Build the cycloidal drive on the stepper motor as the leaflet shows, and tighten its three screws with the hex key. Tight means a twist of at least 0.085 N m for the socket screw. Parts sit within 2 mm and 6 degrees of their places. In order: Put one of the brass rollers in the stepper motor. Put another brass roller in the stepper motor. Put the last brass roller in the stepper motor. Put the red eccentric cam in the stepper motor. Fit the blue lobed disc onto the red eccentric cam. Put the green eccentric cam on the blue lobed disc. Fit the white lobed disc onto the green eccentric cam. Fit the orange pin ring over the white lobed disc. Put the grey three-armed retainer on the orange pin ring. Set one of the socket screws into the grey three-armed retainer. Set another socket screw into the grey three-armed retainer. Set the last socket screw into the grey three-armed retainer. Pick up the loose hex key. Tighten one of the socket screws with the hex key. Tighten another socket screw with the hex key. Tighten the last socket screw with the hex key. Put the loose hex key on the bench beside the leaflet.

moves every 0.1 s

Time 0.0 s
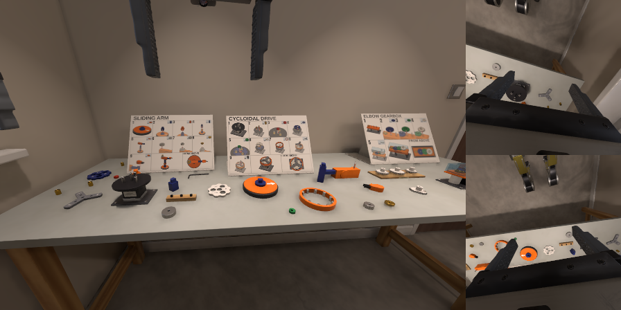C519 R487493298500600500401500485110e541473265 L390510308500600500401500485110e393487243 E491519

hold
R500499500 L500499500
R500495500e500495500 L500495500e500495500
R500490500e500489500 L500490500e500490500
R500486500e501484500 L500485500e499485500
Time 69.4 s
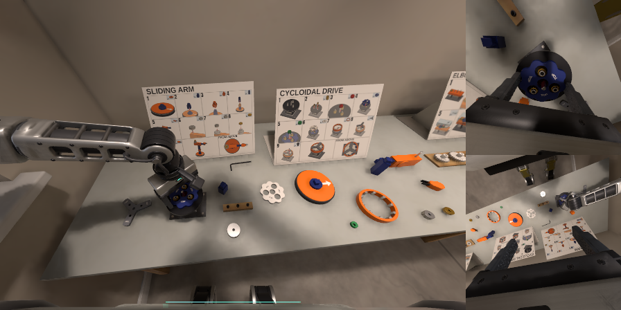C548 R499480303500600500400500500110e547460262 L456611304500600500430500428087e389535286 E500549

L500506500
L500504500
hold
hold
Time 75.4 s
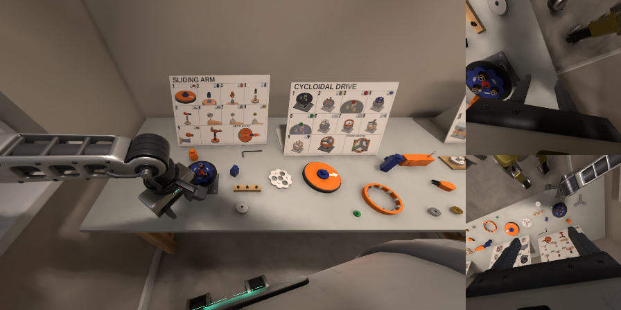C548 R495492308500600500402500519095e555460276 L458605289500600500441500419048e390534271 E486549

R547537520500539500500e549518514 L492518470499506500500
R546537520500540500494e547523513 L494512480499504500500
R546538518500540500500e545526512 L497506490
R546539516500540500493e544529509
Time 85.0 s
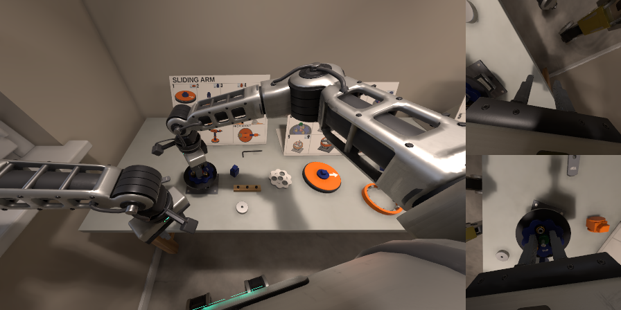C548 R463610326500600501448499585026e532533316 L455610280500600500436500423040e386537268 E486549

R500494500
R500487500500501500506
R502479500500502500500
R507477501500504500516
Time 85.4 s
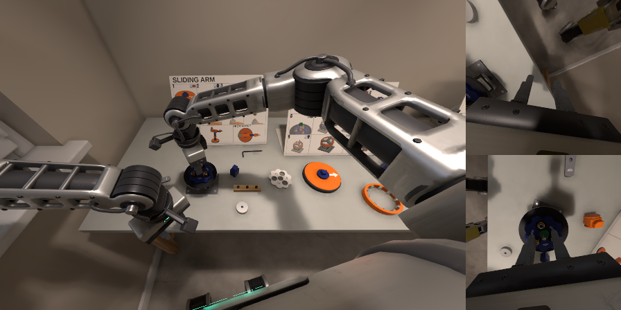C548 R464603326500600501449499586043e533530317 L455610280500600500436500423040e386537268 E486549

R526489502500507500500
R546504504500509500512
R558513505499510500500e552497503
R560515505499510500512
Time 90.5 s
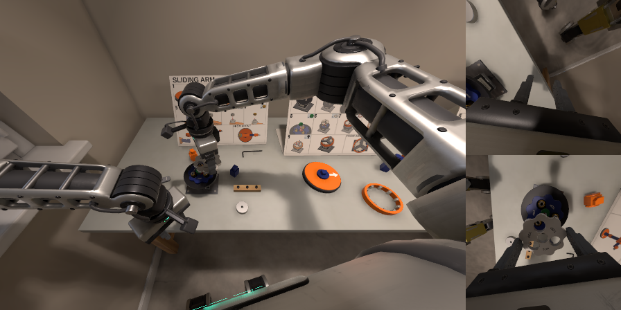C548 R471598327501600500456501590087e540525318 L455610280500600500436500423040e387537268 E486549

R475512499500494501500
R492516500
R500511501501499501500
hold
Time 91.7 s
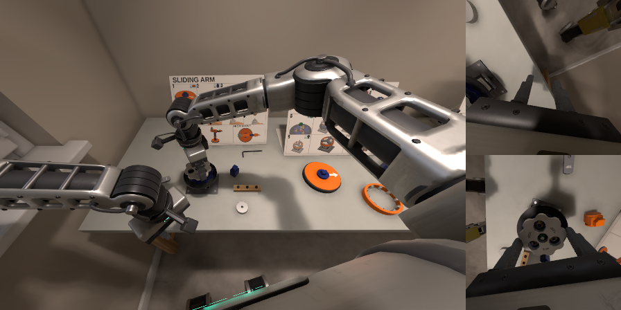C548 R464606327500600500450500587087e533531317 L455610280500600500436500423040e386537268 E486549

R500509500
R500508500
R500506500
R500503500
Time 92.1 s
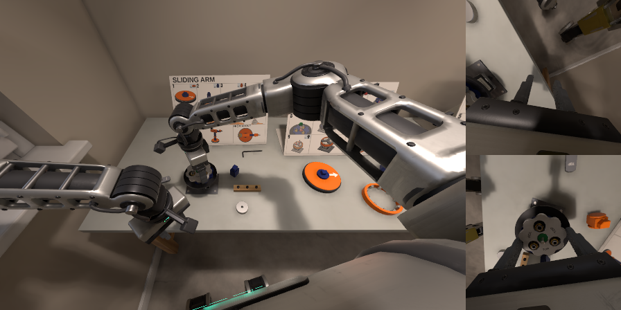C548 R465610327500600500450500587087e532533317 L455610280500600500436500423040e386537268 E486549

hold
hold
R500501500500500500511
hold
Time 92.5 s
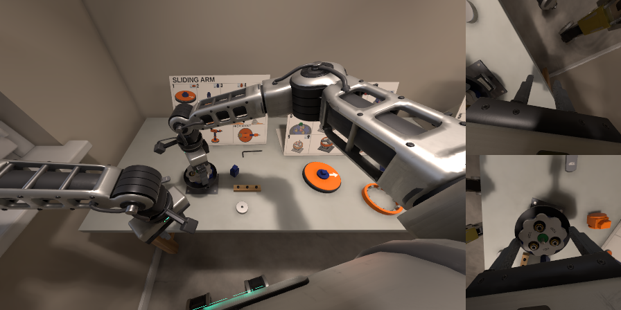C548 R465610327500600500450500587098e532533317 L455610280500600500436500423040e386537268 E486549

hold
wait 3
R500493500
R501486500500501500496
R506480499500505500500
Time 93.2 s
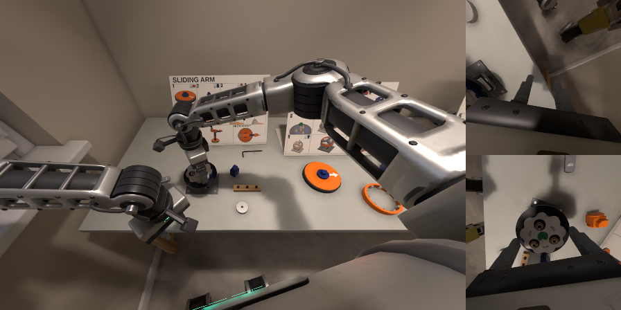C548 R465607327500600500451500587095e533531317 L455610280500600500436500423040e386537268 E486549

R516479498500510500493
R535489495500514500500
R552500492500516500495
R561506491500517500500e556494499
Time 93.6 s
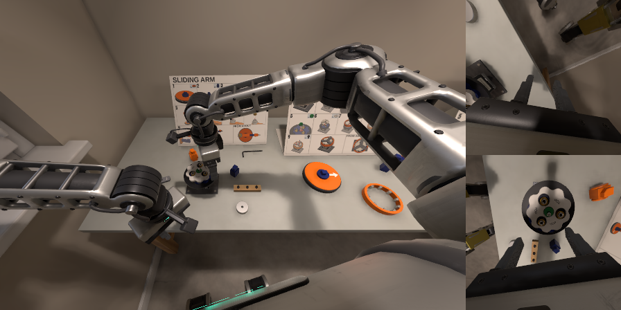C548 R479602324500600500469500595083e548527318 L455610280500600500436500423040e386537268 E486549

R563507491500518500495e557493494
R563507490499518500500
R562507490499517500494
R563507491499517499500
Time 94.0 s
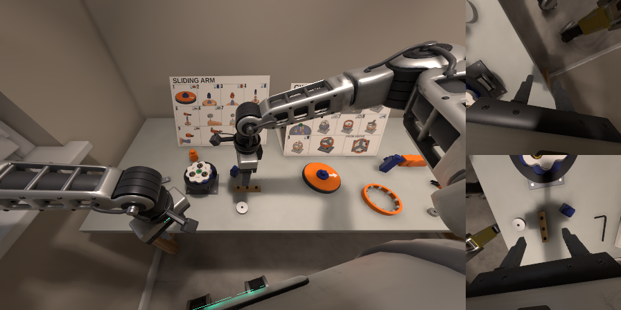C548 R506606320499600500495500600072e574526313 L455611280500600500436500423040e386537268 E486549

R563507491500517499495
R562507491500517499500
R562507490500518500495
R563507490499518500500
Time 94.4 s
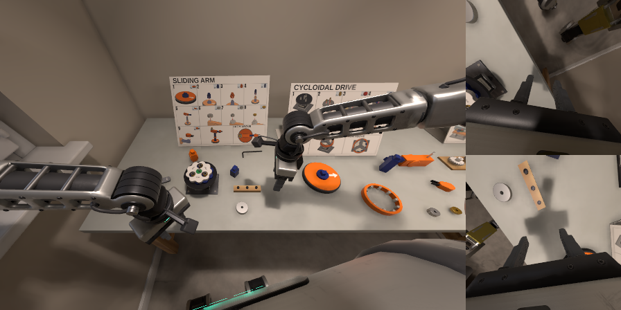C548 R530609317500600500518500598062e599527298 L455611280500600500436500423040e386537268 E486549

R563507490499517499494
R562507491500517499500
R562506491500518499495
R563506491500518499500
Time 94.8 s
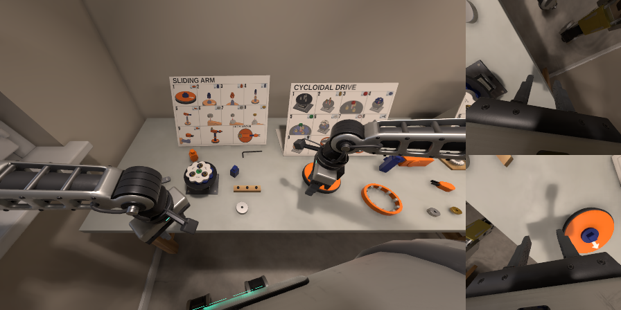C548 R561612312500600500547500588051e616529274 L455611280500600500436500423040e386537268 E486549

R563507491500517499494e517507442
R563507491500517500500e512509446
R562507490500517500495e507507451
R563506490500517499500e503503460
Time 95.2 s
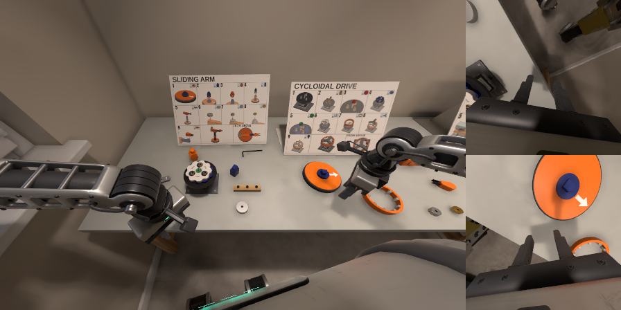C548 R589614308500600500568500573040e622531250 L455610280500600500436500423040e386536268 E486549

R562507491499518499495e501502469
R557508492500517500500e499504477
R548509493500514500500e499504486
R530513496500511499500
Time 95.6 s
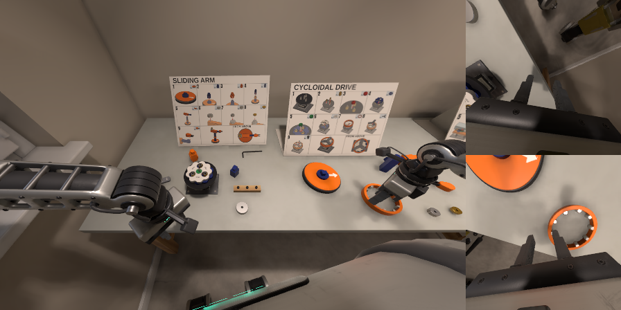C548 R613618304499600500584501554035e621533239 L455611280500600500436500423040e386537268 E486549

R512516498500507499500
R502511500
R500504500500501500500
hold
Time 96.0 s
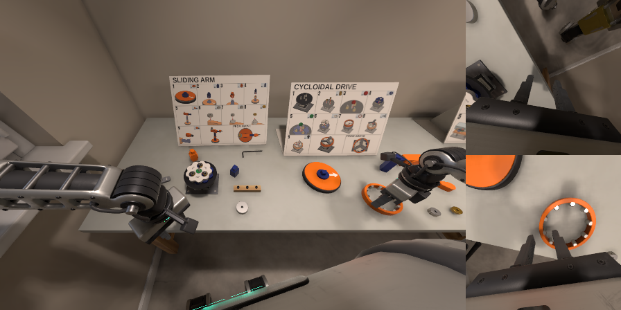C548 R617622304500600500587500549035e622533240 L455611280500600500436500423040e386537268 E486549

hold
R499505501500500499500
R499510501
R499511500e501494510
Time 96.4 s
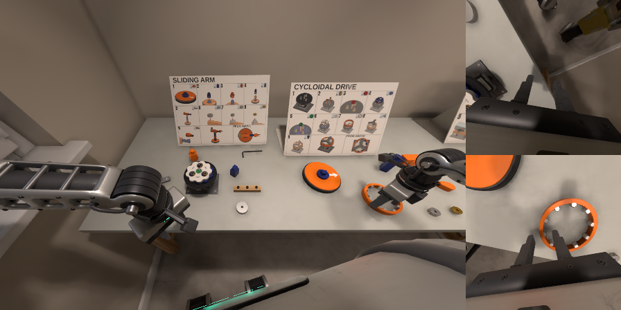C548 R616624304501600500588500548035e622533242 L455611280500600500436500423040e386537268 E486549

R500510500
R500506500
R500502500
hold
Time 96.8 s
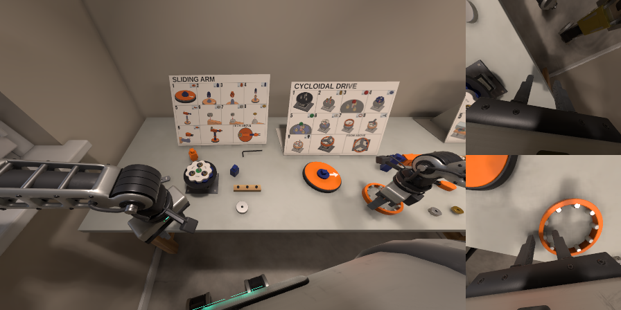C548 R616627304501600500588500548035e622531245 L455610280500600500436500423040e386536268 E486549

R500500500500500500464
hold
hold
hold
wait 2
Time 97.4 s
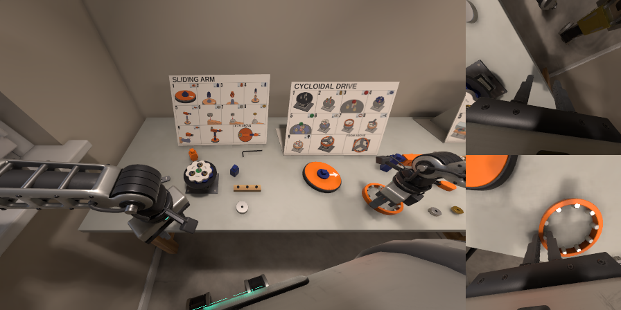C548 R616627304501600500588500548014e622531245 L455610280500600500436500423040e386536268 E486549

R500492500
R498484501
R488477501
R475474502
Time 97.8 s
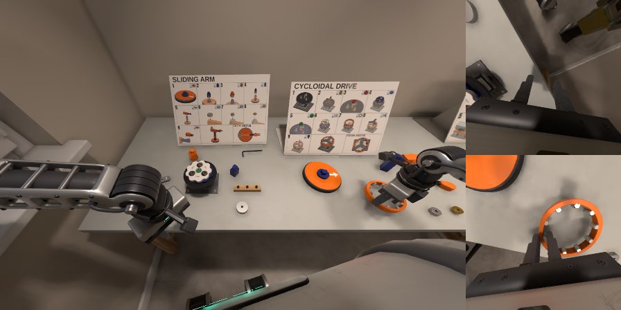C548 R614621304500600500588500548014e622530242 L455610280500600500436500423040e386536268 E486549

R459474503
R448477504e500501507
R443478504e500502515
R443478505e500499523
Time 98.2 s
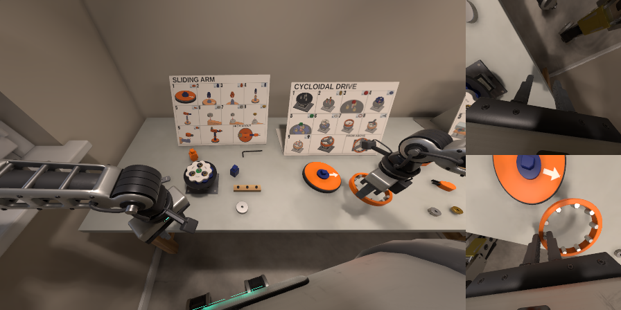C548 R593611305501600500588499548014e622530244 L455610280500600500436500423040e386537268 E486549

R442480505500498500500e498499532
R441483504500495500500
R441487504500490501500
R440491504500485501500
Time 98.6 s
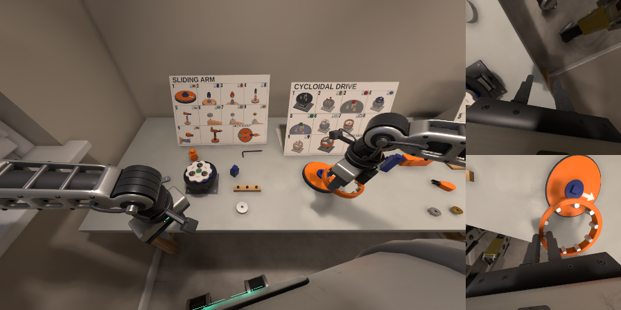C548 R568603307501600500583499555014e620529262 L455610280500600500436500423040e386537268 E486549

R439494505500482500500
R439495504500479500500
R439496504500478501500e464494560
R440496504500478501500e455492556
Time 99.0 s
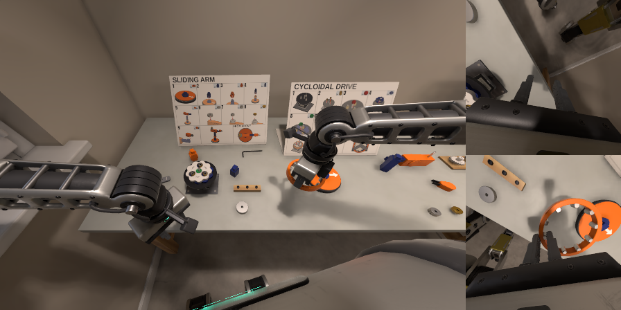C548 R541601309501600500563500578014e607527288 L455610280500600500436500423040e386537268 E486549

R440496505500478500500e451492552
R439496505500478500500e445495546
R438496505500478501500
R439496504500478501500
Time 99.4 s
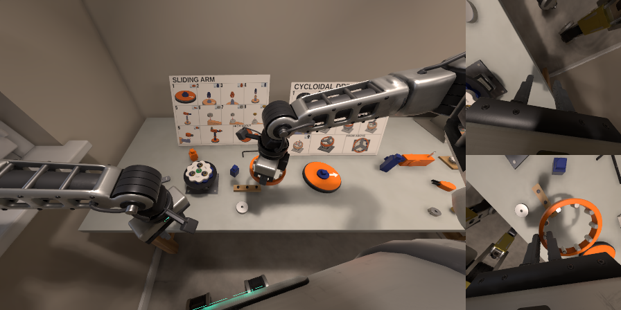C548 R514599311501600499534500594014e583525309 L455610280500600500436500423040e387537268 E486549

R439496504501478501500
R439496505501478500500
R439496505500478500500
R441497505500478501500
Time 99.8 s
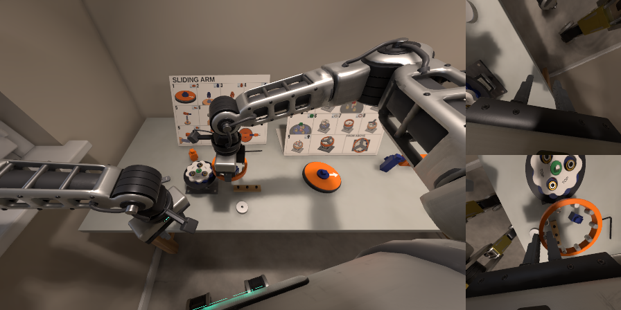C548 R488598313501600499501501600014e557525318 L455610280500600500436500423040e387537268 E486549

R447501504501479501500e449502502
R456505504501481501500e457503499
R474511503501485501500
R492515502500490501500
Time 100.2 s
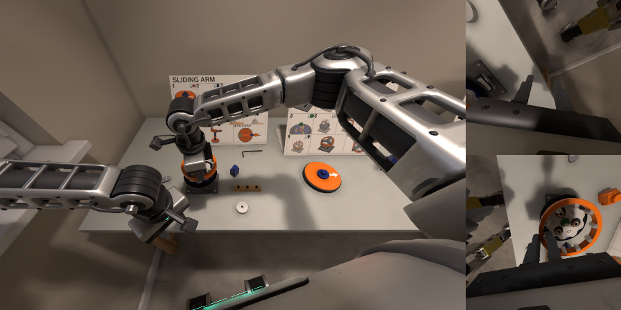C548 R469599314501600500475501597014e539528318 L455610280500600500436500423040e387537268 E486549

R501511501
R502504501501499500500
hold
hold
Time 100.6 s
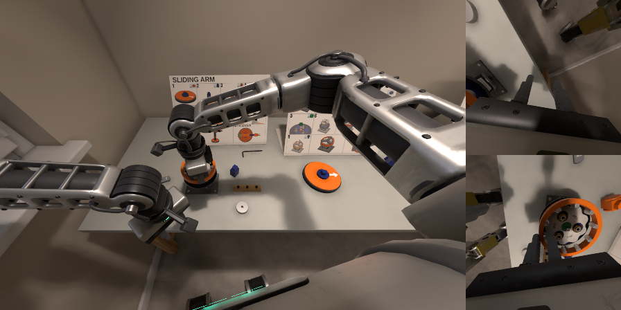C548 R469603314500600500469500595014e538529318 L455610280500600500436500423040e386537268 E486549

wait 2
R500502500501500501500
R500505500502500501500
R501507500
R500507500
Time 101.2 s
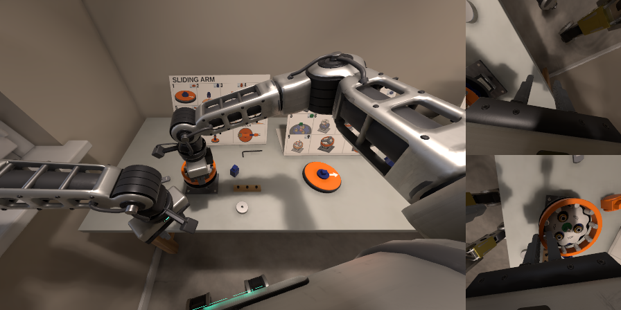C548 R469605314499600502469498595014e539530318 L455610280500600500436500423040e386537268 E486549

R500507500
R500507500
R500504500
hold
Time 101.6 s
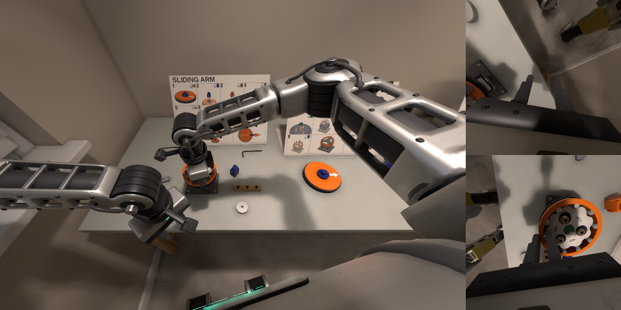C548 R469608314500600501469498595014e538532318 L455610280500600500436500423040e386537268 E486549

hold
R500500500500500500510
R500500500500500500505
hold
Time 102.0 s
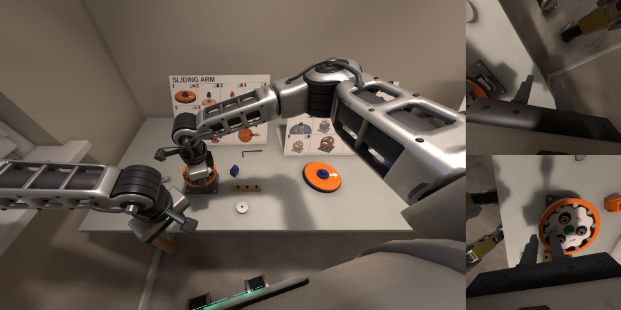C548 R469608314500600501469498595019e538532318 L455610280500600500436500423040e386537268 E486549

hold
hold
hold
R500494500
R501487500500501500500
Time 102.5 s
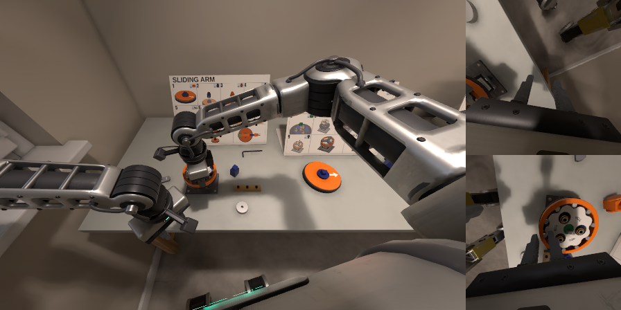C548 R469606314499600502469498595019e538531318 L455610280500600500436500423040e386537268 E486549

R508483501500503500500
R518484502500504500500 L500499501
R534493504500505500500 L498496507
R548505505499506500503 L495492515
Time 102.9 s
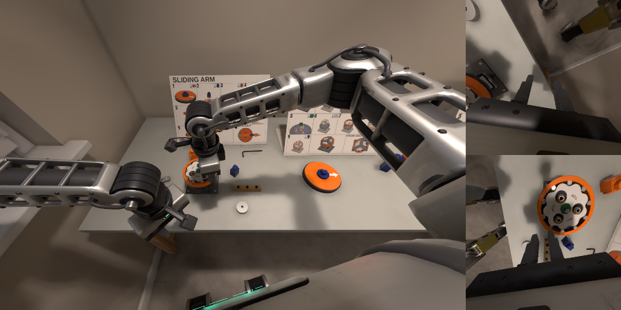C548 R480602316499600502475498597020e547527318 L455609282500600500436500423040e386536268 E486549

R555511506499506500500 L491486528
R556511506499506499500 L488480538
R555511505499506499500 L486476546
R554511505499506500500e549500484 L483475551
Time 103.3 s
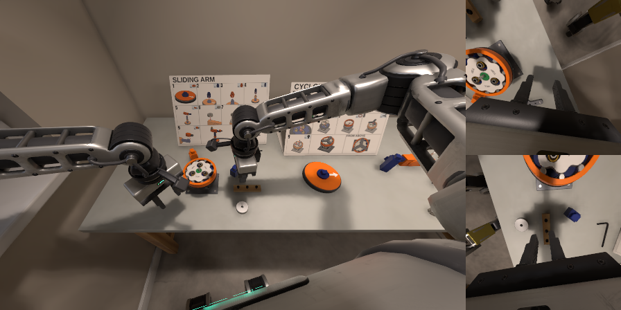C548 R504607318500600500484499599022e570528315 L449600299500600500436500423040e386531268 E486549

R550510505499506500500e542497483 L477484551
R542508505500505499500e535499483 L470497548
R530506503500504499500 L463514540
R520504502 L459529532
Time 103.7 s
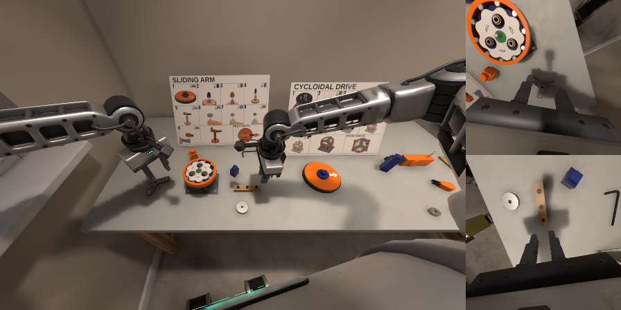C548 R520610320500600500491500600022e586528308 L437600317500600499436500423040e386530268 E486549

R510503501 L457538527
R503501500 L458539525
R500500500 L462537521
L468534517
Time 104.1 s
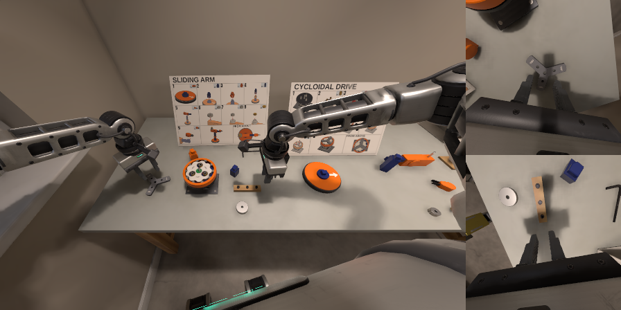C548 R522610320500600500491500600022e588529306 L418617329500600499436500423040e387538268 E486549

L482528510
L494521504
L499512500
hold
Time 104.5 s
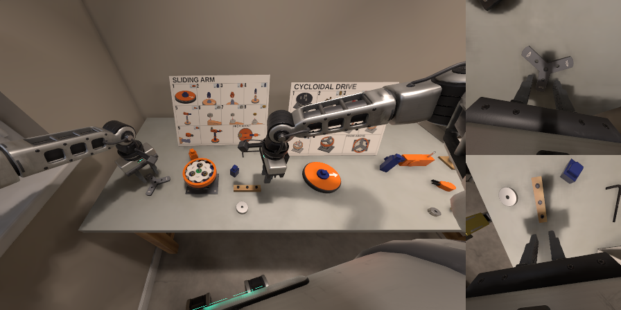C548 R522610320500600500491500600022e588529306 L415625331500600500436500423040e389542269 E486549

hold
hold
L500505500500501500500
L500510501
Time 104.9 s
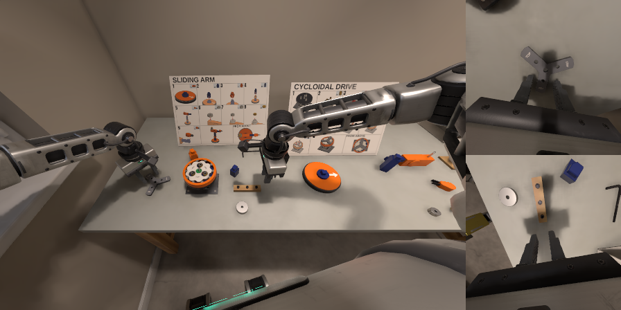C548 R522610320500600500491500600022e588529306 L415626331500600500436500423040e389543269 E486549

L501512500
L501510500501500500500
L500507500
hold
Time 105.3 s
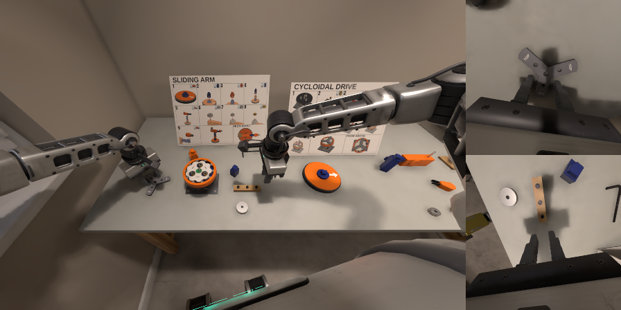C548 R522610320500600500491500600022e588529306 L415630331500600500436500423040e390545269 E486549

hold
L500499500500500500460
hold
hold
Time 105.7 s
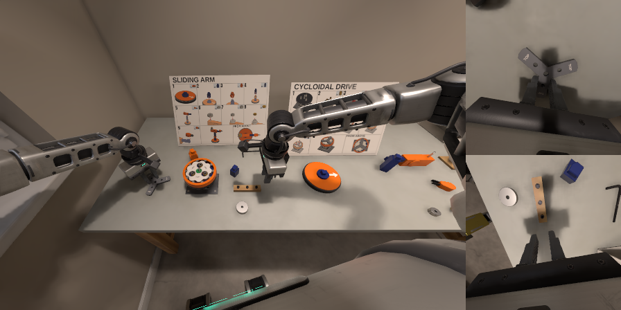C548 R522610320500600500491500600022e588529306 L415630331500600500436500424023e390545269 E486549

hold
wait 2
L500494500500502500500
L501486500500505500500
L506476497500512500500
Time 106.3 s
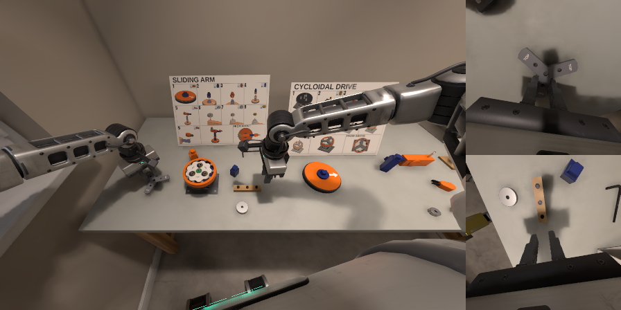C548 R522610320500600500491500600022e588529306 L415626330500600500431500427022e390543269 E486549

L514470493499519500500
L525466488500525500500e495478501
L535466483500529500500e496478500
L540466482499530500500
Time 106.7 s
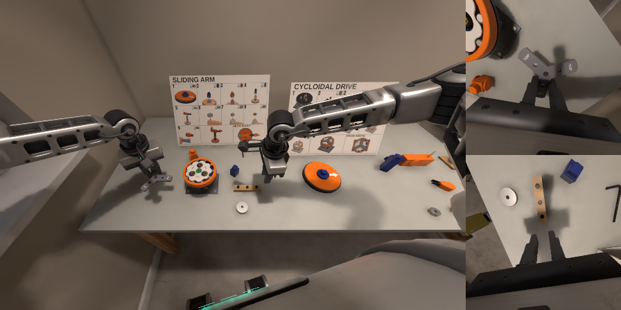C548 R522610320500600500491500600022e588529306 L427611325500600501409500459022e387535268 E486549

L542467484499529500500
L546471492499525500500
L550477502500520500500
L552485513500514500500
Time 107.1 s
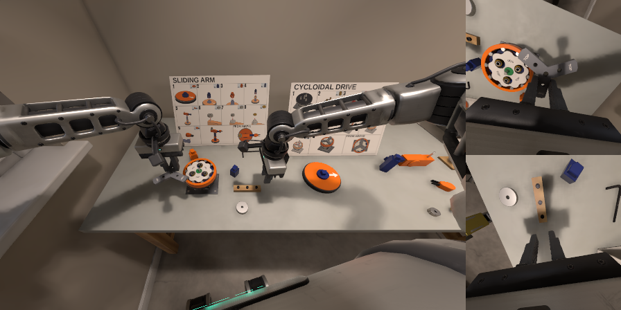C548 R522611320500600500491500600022e588529306 L445600322500600500400500491022e393530275 E486549

L549492521500508500500
L543500521500504499500
L534507516500502499500
L518512510
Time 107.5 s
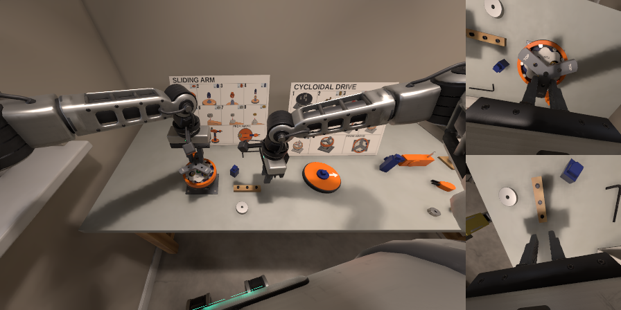C548 R522611320500600500491500600022e588529306 L465600331500600500400500500022e410531285 E486549

L505514504
L500510500
hold
hold
hold
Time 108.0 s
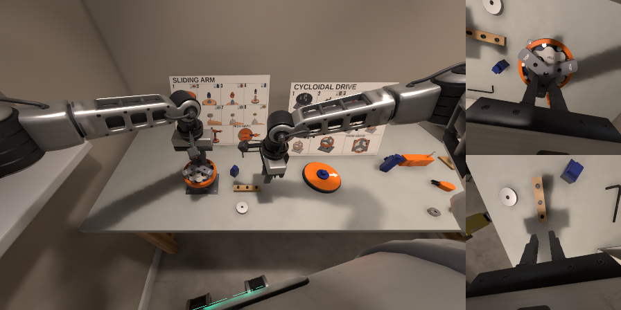C548 R522611320500600500491500600022e588529306 L465604331500600500400500499022e412534285 E486549

L499502501500500501500
L498505501
L499507500
L500507500
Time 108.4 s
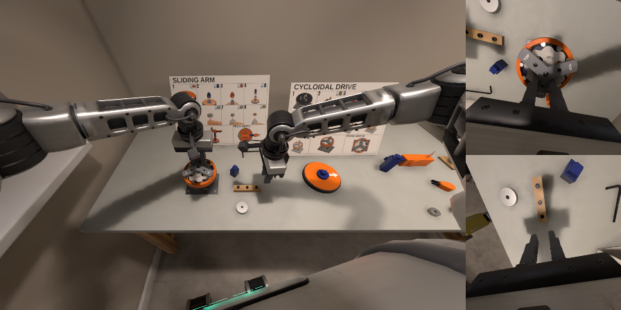C548 R522611320500600500491500600022e588529306 L465606331500600500400500499022e412534285 E486549

L500507500
L500506500
L500503500
hold
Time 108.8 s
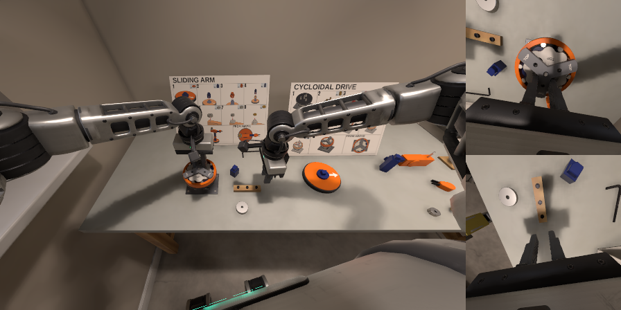C548 R522611320500600500491500600022e588529306 L465608331500600500400500499022e412536285 E486549

hold
hold
L500500500500500500510
hold
hold
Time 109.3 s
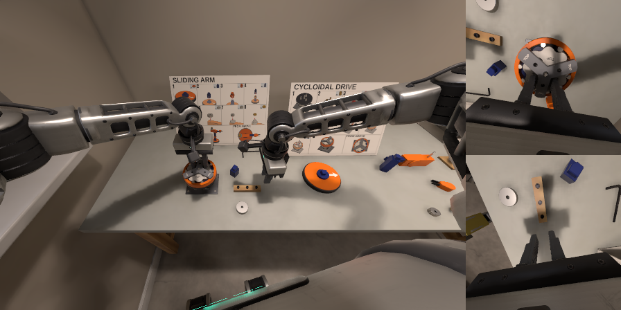C548 R522611320500600500491500600022e588529306 L465608331500600500400500499032e412536285 E486549

L500500500
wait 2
R497506500 L500494500
R494512500 L499487500
R490519501 L493481501
